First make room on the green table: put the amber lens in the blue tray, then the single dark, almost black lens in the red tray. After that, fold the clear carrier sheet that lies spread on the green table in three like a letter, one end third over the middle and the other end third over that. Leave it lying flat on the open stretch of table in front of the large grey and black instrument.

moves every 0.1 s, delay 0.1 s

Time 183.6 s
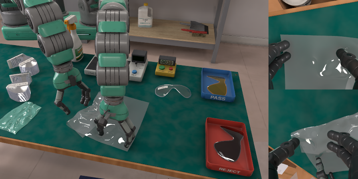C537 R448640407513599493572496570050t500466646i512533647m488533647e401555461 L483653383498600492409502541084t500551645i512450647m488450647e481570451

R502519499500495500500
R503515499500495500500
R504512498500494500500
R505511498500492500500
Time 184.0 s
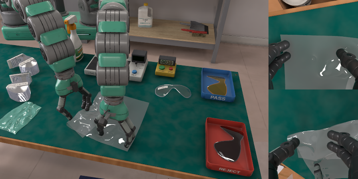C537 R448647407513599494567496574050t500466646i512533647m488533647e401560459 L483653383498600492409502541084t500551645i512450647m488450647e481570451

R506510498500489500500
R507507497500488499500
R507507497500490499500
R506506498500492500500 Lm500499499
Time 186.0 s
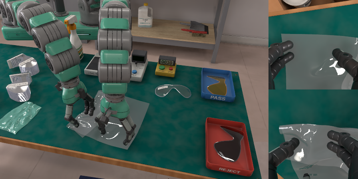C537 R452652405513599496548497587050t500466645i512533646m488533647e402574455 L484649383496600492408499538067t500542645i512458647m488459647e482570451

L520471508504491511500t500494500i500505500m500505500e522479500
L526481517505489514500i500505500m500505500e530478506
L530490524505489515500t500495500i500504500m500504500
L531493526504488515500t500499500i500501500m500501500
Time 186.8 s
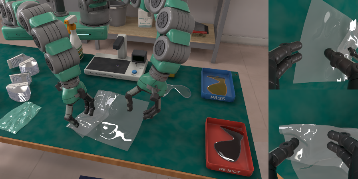C537 R452652405514599496548497587051t500466645i512533646m488533647e402574455 L504637399460591495408460507040t500529645i512472646m488472646e508559459

L531502527505489516500e545519522
L527507525504490515500
L515517517503494512500
L503524509501497509500
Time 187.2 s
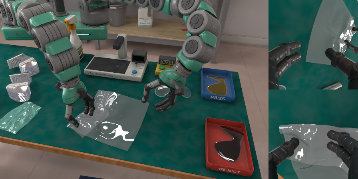C537 R452652405513599496548497587050t500466646i512533647m488533647e402574455 L516638410442581492419442491044t500531646i512470647m488470647e526565468

L498524504500499506500
L498518502
Ri500500499 L498510500500500501500
hold
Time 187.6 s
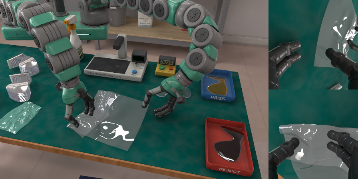C537 R452652405513599496548497587050t500466646i512533647m488533647e402574455 L515647411437577491424436489045t500531646i512470647m488469647e530574470

hold
Rt500499500
hold
Rt500495500i500503500m500503500 L498500500
Rt500488500i500509500m500509500 L493500499
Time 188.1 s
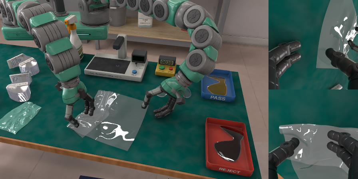C537 R452652405513599496548497587050t500466646i512533646m488533647e402574455 L515647411436577491424436489045t500531646i512470647m488469647e530574470

R500501500t500481500i500514501m500514500 L487500499
R500500500t500473499i500521500m500518500 L479500499
R500499500500500499500t500469497i500527499m500519500 L475500497
R502494501499500498500t500480498i500531496m500519499 L474498495
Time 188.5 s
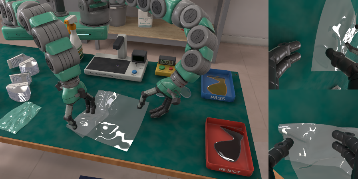C537 R452652405513599496548497587079t500450646i512545647m488546647e402574455 L510647411436577491424436489045t500531646i512470647m488469647e527570469

R502487500499500497500t500490501i500528496m500518500 L477498492
R503477500498499495500t500491501i500517498m500513500 L480498489
R504472500497499494500t500495502i500504501m500511500 L482498487
R507473503496499492500t500496501i500496503e490466510 L483497485
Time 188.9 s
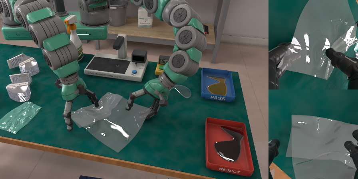C537 R453647405518598495548496588126t500428645i512579644m488568647e400569456 L500646407437577491424436489045t500531646i512470647m488469647e520566466

R511476503495499489500i500495503 L484498485
R514479503494499486500 L487498487
R518484504493499485500t500501500 L490498490
R518489504492499484500i500499500 L495498495
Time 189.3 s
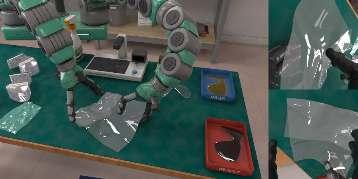C537 R458637407533594488546495589126t500424646i512575647m488574647e395556461 L493645402436577491424436489045t500531646i512470647m488469647e516569462

R518491503492499484500 L498499498
R513495502494499487500
R510497502496499491500
R506498502498499495500
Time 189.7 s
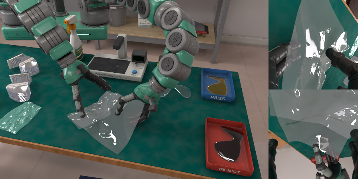C537 R465633408551584480544495590126t500425646i512574647m488574647e390555467 L492645400436577491424436489045t500531646i512470647m488469647e515569461

hold
hold
R500500500500500499500
hold
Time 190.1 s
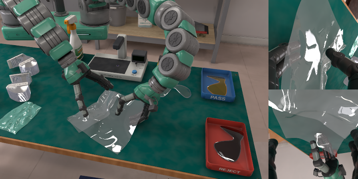C537 R467632408554581479543495590126t500425646i512574647m488574647e388556467 L492645400436577491424436489045t500531646i512470647m488469647e515569461

hold
R500501500
hold
hold
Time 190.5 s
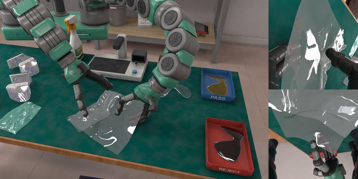C537 R467632408555581479543495590126t500425646i512574647m488574647e388556467 L492645400436577491424436489045t500531646i512470647m488469647e515569461

R500501500
hold
hold
hold
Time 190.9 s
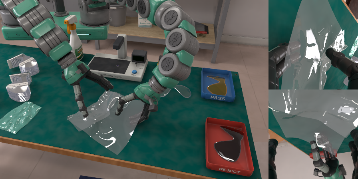C537 R467633408555581479543495590126t500425646i512574647m488574647e388557467 L492645400436577491424436489045t500531646i512470647m488469647e515569461

R500502500
R502510500500503500500
R505519501500506500500e515503506
R509525502499508499500
